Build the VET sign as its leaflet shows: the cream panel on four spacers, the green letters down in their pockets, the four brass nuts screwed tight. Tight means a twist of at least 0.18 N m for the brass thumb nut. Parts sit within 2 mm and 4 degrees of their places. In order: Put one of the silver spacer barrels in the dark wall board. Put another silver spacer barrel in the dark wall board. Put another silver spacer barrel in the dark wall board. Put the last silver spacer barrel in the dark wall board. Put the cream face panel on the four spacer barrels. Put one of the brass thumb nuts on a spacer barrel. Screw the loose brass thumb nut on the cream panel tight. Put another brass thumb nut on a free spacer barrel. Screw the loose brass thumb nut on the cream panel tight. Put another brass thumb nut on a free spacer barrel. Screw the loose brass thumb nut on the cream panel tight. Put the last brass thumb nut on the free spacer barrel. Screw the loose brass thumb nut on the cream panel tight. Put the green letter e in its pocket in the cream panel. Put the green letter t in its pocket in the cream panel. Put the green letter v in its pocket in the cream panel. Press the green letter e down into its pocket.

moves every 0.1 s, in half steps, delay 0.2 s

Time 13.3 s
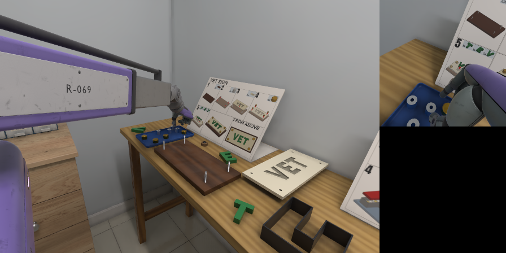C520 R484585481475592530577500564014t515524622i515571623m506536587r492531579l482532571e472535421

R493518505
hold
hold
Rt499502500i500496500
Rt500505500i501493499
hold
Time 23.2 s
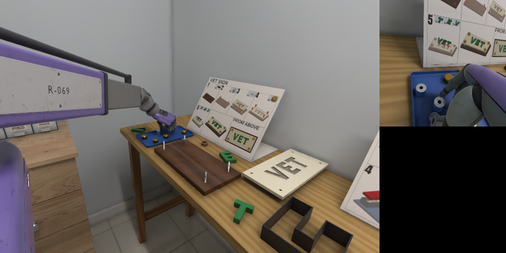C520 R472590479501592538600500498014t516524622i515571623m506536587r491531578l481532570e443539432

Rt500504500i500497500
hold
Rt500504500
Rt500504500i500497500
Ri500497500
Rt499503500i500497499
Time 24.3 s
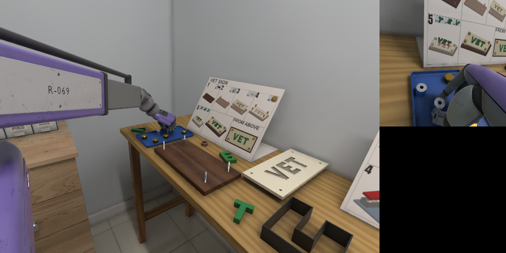C520 R472590479501592538600500498005t515531622i515566622m506536587r491531578l481532570e443539432

Rt502514495i502489498l502499496
Ri502489498m500498496r500499496
Ri501488497m500498496r500499496l502500496
Rt501510497m500498496r500499496l502500496
Ri501488497m500499496r500499496
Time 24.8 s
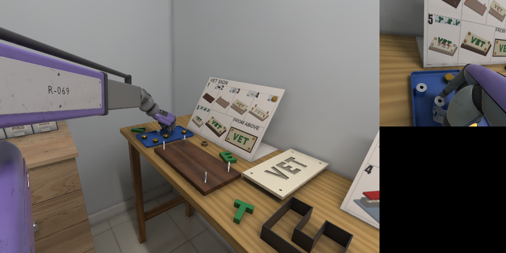C520 R472590479501592538600500498000t516535620i516565622m506534582r491530574l483531566e443539432

Rm500499496r500499496l501499496
R500494498t502512496m500499496r500499496l500499496
R502488498m500499496r500499496
R502486498m500499496r500499496l500500498
Rm500499496r500500496l500501498
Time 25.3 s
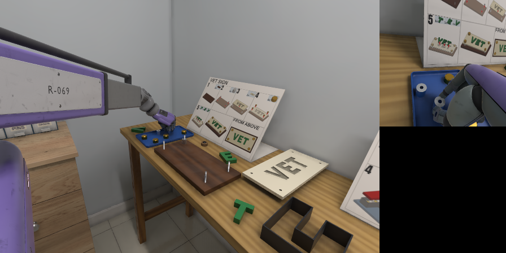C520 R472590479501592538600500498000t515535621i515564622m507532576r492529569l483530559e443538432

hold
Rt501511496m500500497r500500497
hold
R500494498m500501498r500500497
R503476495
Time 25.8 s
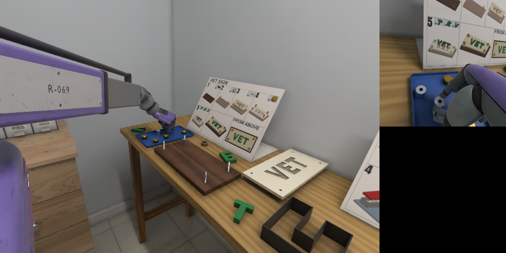C520 R472589479501592538600500498000t515535621i515564622m507532571r492528565l483531557e443538432

R508458488500502500500
R525456471500508500500
R544466453500512500500
R562474433498516500500
R570478419498520500500
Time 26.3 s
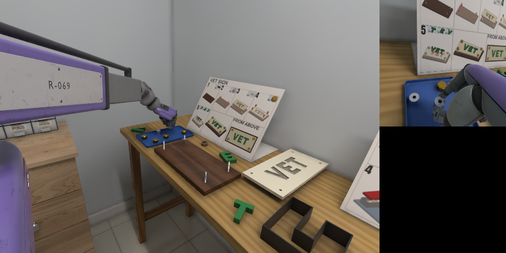C520 R476582474502592538600500494000t515535621i515564622m507533570r492528565l483531557e446531428

R572480410498522500500
R573480406498524500500
R571482404498524500500
R568482403498524500500
R564486404498522500500
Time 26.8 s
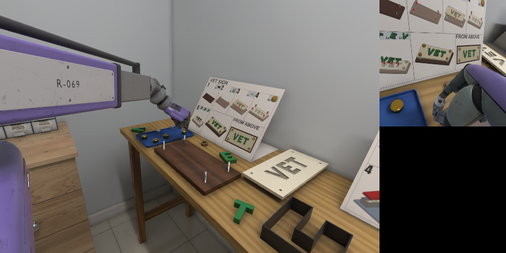C520 R495577451509593536597501475000t515535621i515564622m507533570r492528565l483531557e458527414

R561486404500522500500
R555490409500520498500
R552490412500520498500
R548492415498518498500
R546494415500518500500
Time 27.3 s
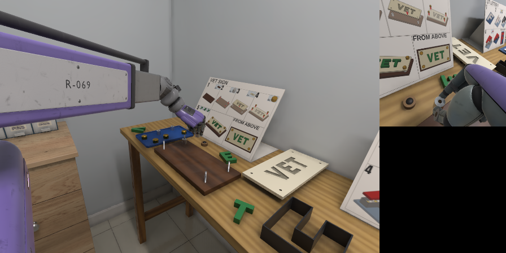C520 R510574429515593534591501458000t515535621i515564622m507533570r492528565l483531557e468524397

R544494414500518500500
R542496412500520498500
R542496412500520498500
R540498413500518498500
R539500411500518500500t503511496m500500499r500501498
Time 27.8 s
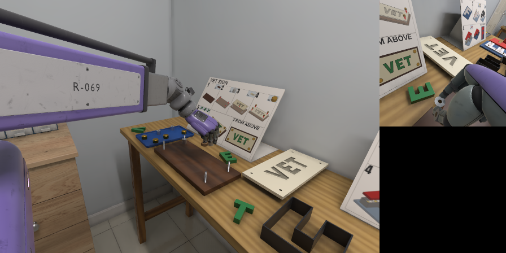C520 R520573408520593531583501445000t515535621i515564622m507533570r492528565l483531557e476523383

R535500411500518500500
R530500423502516500500
R523500440502512498500
R514500467
R506498487
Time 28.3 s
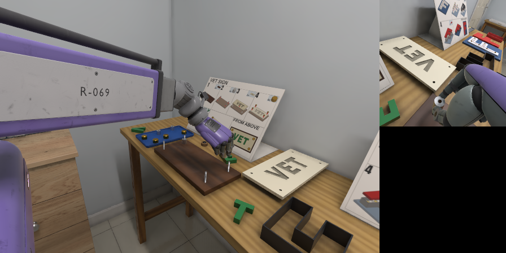C520 R528574390524592530576501435000t516535621i515564622m507533570r492529564l483531557e481523369

hold
R500498498
hold
R504502501
R510508508500500498500
R512514510501500496500
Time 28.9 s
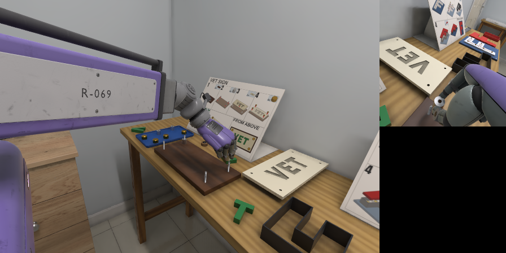C520 R528574389525592530576500435000t516535621i515564622m507533570r492529564l483531557e482524368

R510514508
R505514503502500498500
R502514500
R500510498
hold
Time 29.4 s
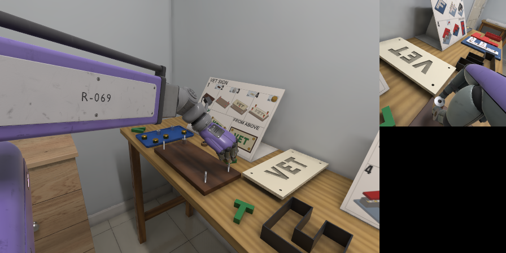C520 R530578391527592530576499435000t516535621i515564622m507533570r492529564l483531557e483527370

R500500498
hold
hold
hold
R500514498
R500530498
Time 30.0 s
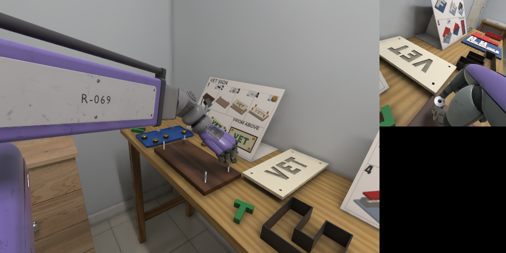C520 R530578391527591530576499435000t516535621i515564622m507533570r492529564l483531557e483528370

R502540498
R502536498t500508497i501491498
R500522498t500503499i500497499r500500499
Rt500499500i500501500r500500499l500500499
Rr499500500l499500500
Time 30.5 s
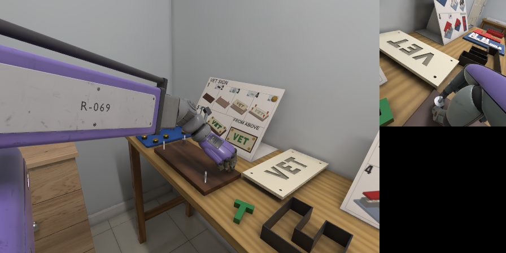C520 R530586391527591530576499435000t515535621i515565622m507533570r492529564l483531557e483534370

Rt501499500i500501500r499500500l500500501
Rt501499500r500500501l500500501
Rt500497500i500502500r501500500l501500500
Ri500502500
Rt500498500r500500499
